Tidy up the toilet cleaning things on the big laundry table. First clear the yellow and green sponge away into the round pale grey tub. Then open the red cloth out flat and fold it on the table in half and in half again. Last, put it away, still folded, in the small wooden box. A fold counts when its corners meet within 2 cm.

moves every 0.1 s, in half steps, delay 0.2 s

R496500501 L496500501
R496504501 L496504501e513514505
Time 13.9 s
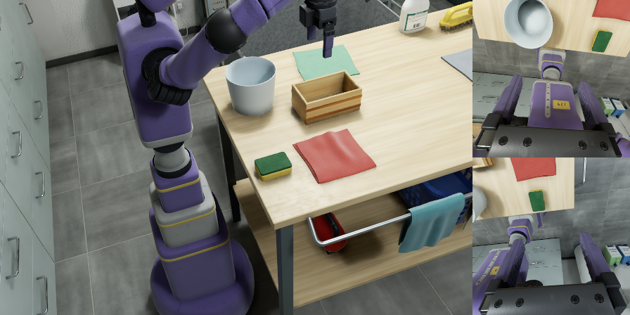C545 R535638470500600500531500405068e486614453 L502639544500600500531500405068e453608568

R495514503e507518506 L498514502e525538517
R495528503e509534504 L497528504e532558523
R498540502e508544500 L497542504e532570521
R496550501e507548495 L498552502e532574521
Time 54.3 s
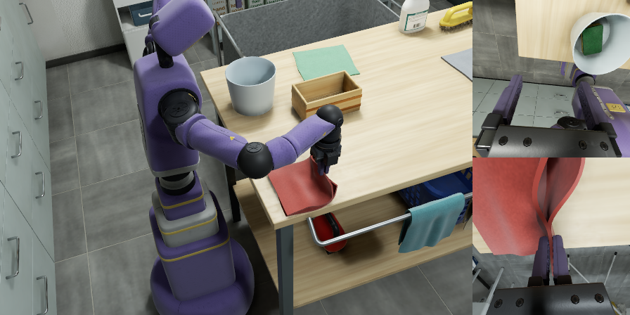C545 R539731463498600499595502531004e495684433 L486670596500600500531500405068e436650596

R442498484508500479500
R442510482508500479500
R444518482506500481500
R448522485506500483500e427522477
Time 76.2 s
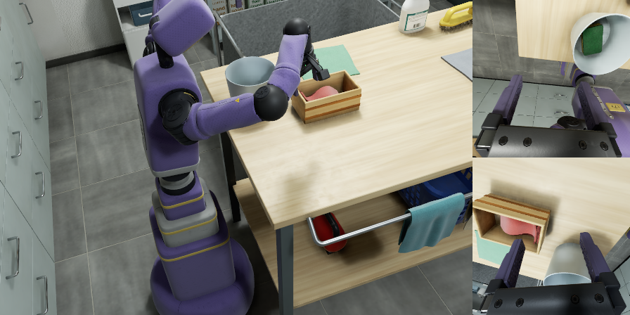C545 R533696512515598510421518441067e505665459 L486670596500600500531500405068e436650596

R498500500
hold
hold
R499500496
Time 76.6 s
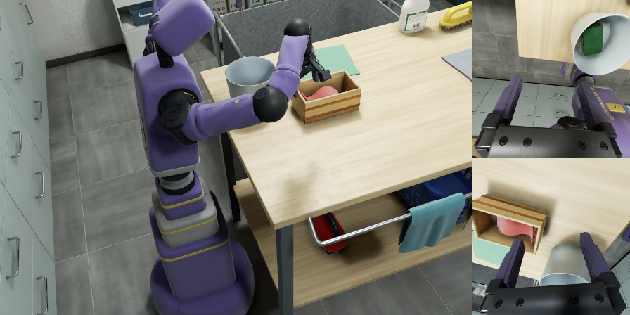C545 R533696512513599510422516440067e505665458 L486671597500600500531500405068e437650596

R499500494
hold
hold
R499502504500502500476
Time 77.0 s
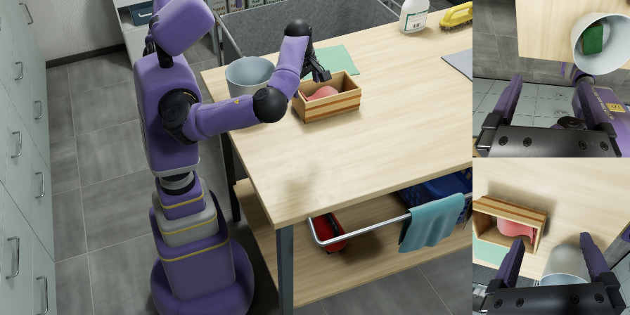C545 R533696511513599510422516440067e505666457 L486671597500600500531500405068e436650596

R508512539500514498500
R519522575503528496460
R524526591503534495466
R524530593503534495461
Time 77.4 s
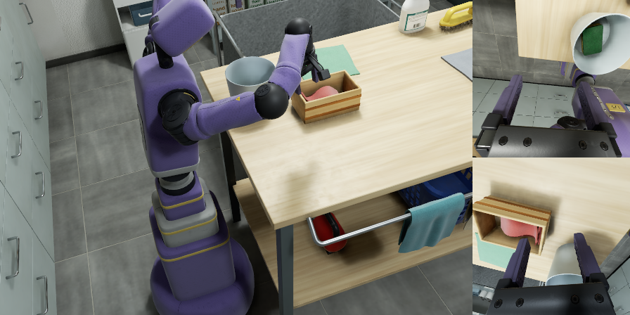C545 R535698517515599509418517446046e506665461 L486670596500600500531500405068e436650596

R522540582503530496500
R519550567502524498500
R515564546502514500500
R512576529499506504500
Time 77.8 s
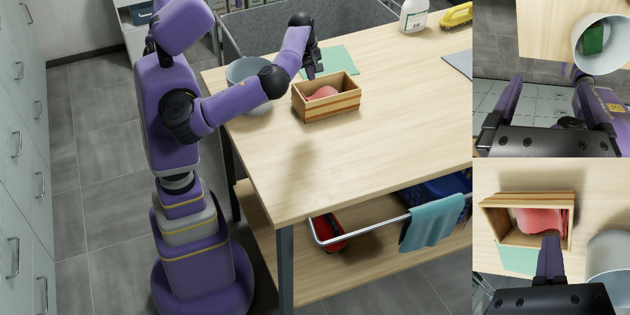C545 R541707537518598506408519467000e508668481 L486671597500600500531500405068e436650596

R509580516499502506500e500546539
R506580511499500506500e497544534
R505568507499498506500e493540531
R501556504
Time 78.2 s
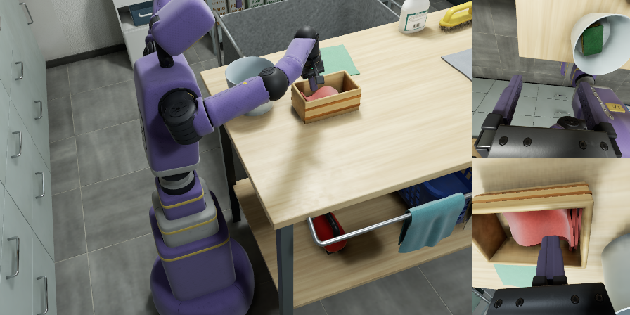C545 R544723543514599504405515472000e508676492 L486671597500600500531500405068e436650596

R500540500500500502500
R496530497
R495524497
R496522497
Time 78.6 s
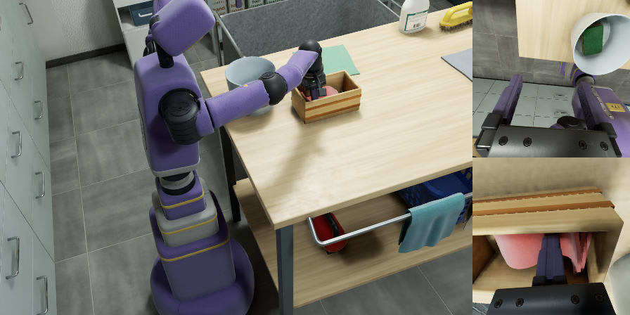C545 R545735545511599503405511471000e507683497 L486671597500600500531500405068e436650596

R502514502
R504504509503500496500
R506500511503500495500
R506500511501500494500
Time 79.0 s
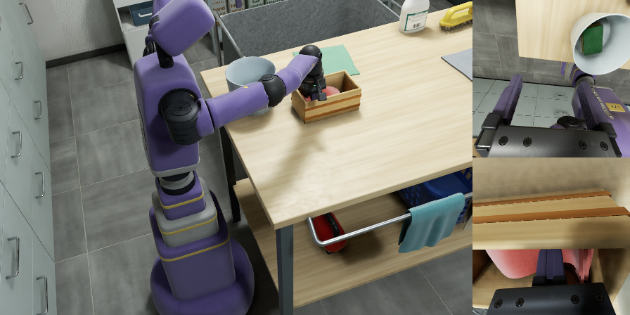C545 R545739546511599503405512471000e507686498 L486671597500600500531500405068e436650596

R506500511501500494500
R506500511503500495500
R501500506503500495500
hold
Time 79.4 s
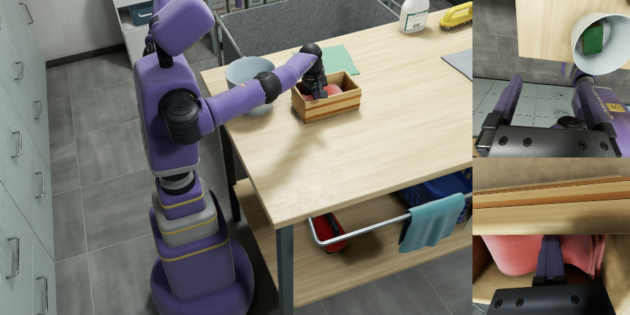C545 R548739550515599504406516471000e504688504 L486671597500600500531500405068e437650596

hold
hold
R493478492500500502500
R490458488499500504500
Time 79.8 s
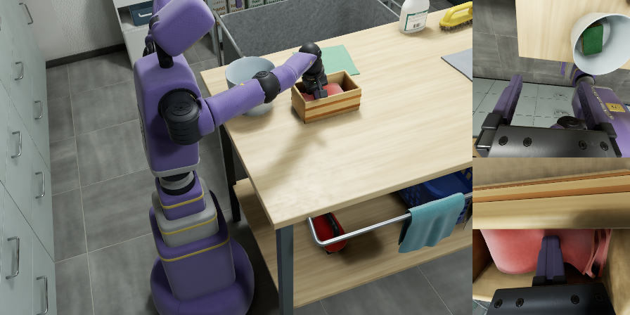C545 R548739550517598505406518471000e503688505 L486671597500600500531500405068e437650596

R480458479499500506500
R471466472498500508500
R466482466498500512500
R464498468497500514500
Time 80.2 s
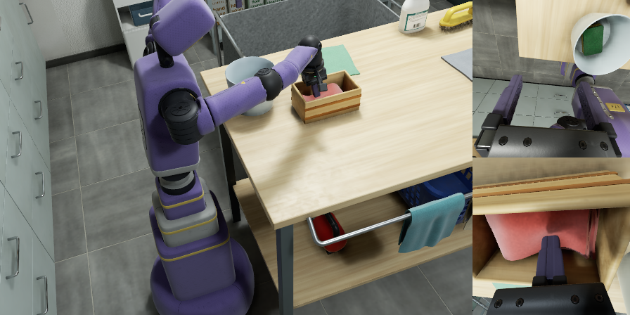C545 R546731548514599504405514471000e505684502 L486671597500600500531500405068e436650596

R476512479
R488520489
R493524494500500502500
R495524497
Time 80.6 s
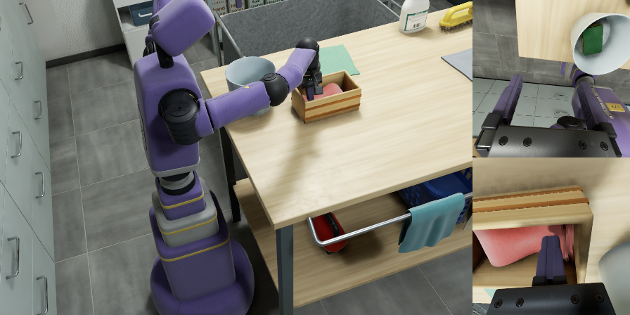C545 R541732544507600503405508471000e508682494 L486671597500600500531500405068e436650596

R496522497
R496520497
R495512503
R492504509
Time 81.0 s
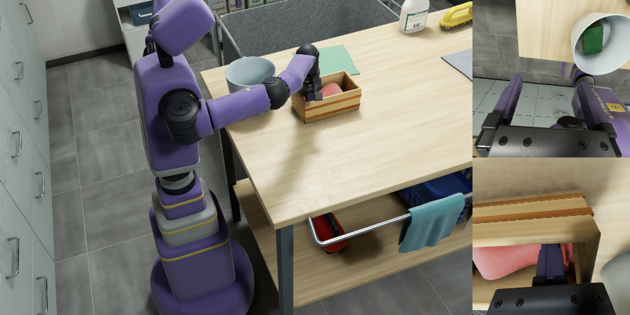C545 R541738544506600502405507471000e508685494 L486671597500600500531500405068e436650596

R491500512
R491500512
R491500512
R492498511
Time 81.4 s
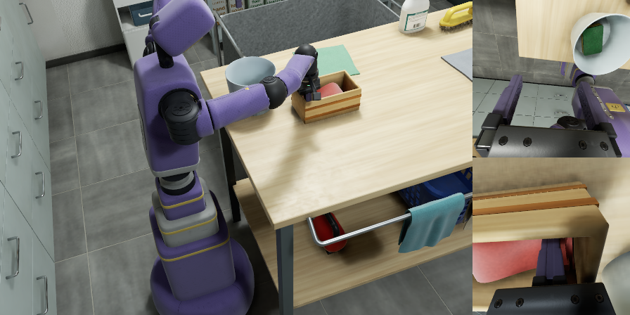C545 R540739546506600502405507471000e507687497 L486671597500600500531500405068e436650596

R493498505
hold
hold
R497478495500500498500e497486505
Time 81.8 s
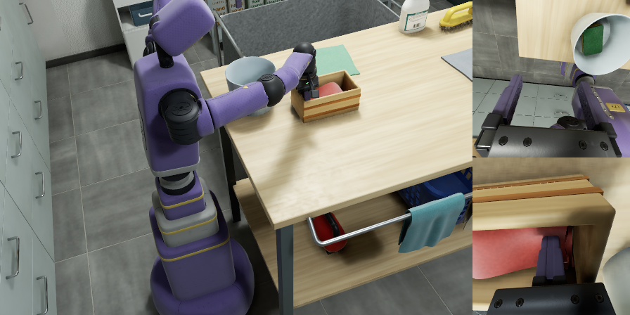C545 R539738549506600502405507471000e506687500 L486671597500600500531500405068e436650596

R497456495501500496500e498472502
R497444495503500495500
R496436491503500495500
R499424487502500490500
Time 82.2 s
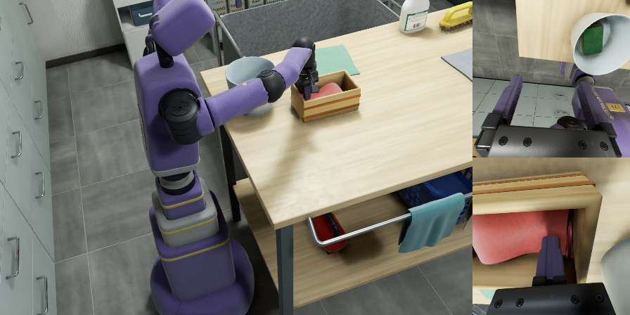C545 R539732549508600503405509471000e506683499 L486671597500600500531500405068e436650596

R499416484502500488510
R495416473504496489508
R492422458504492491527
R487438436501484496500e503464435
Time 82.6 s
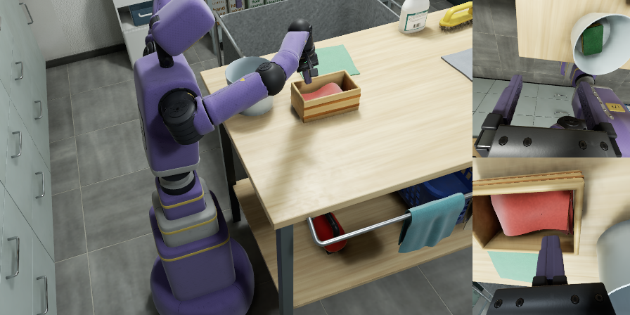C545 R539717547515599505406516471000e506674494 L486671597500600500531500405068e436650596

R483456417500474500537
R480466408499472504500
R479470406497472504529
R479470406497472504500
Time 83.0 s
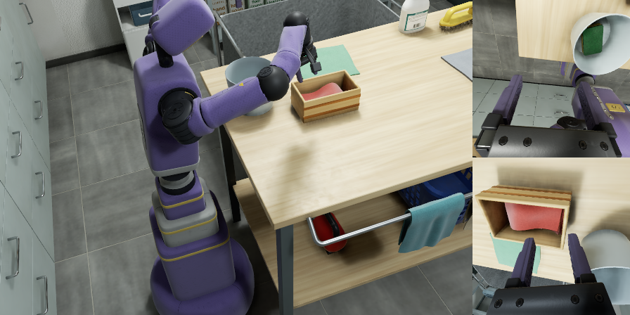C545 R537703534519598509411521460039e508666478 L486671597500600500531500405068e436650596

R481472414497474504500
R487484446497484504500
R494496480
hold
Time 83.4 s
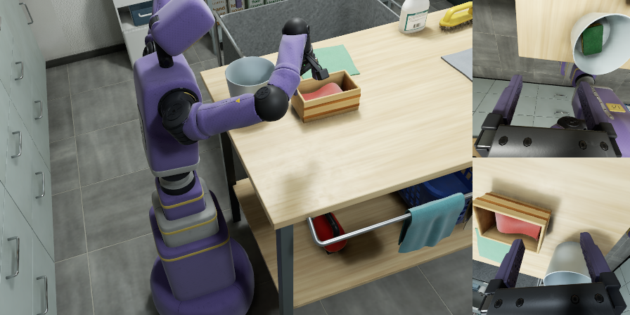C545 R533696513515598512422519441068e505666459 L486671596500600500531500405068e436650596

R498500500
hold
hold
R506512538500514498476
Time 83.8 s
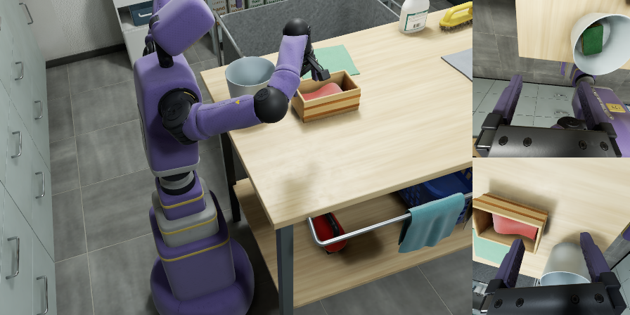C545 R533696513514598511422517440068e505666458 L486671597500600500531500405068e436650596

R517524577500528498460
R520528592500534498460e511498596
R518530592503536496460e504502597
R514536581503532496460
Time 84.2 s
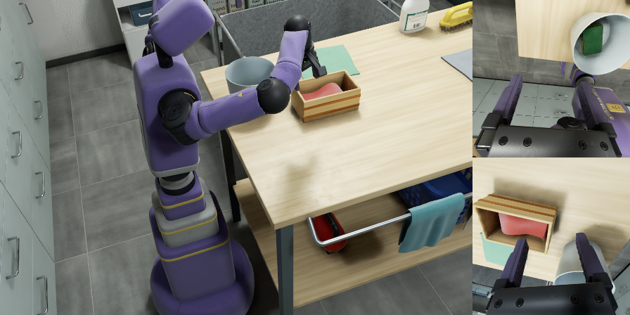C545 R535700524515598509415518451051e507666466 L486671596500600500531500405068e436650596

R512548568502528498471
R506564548499518504500
R502576531498506510500
R500584520498500512500
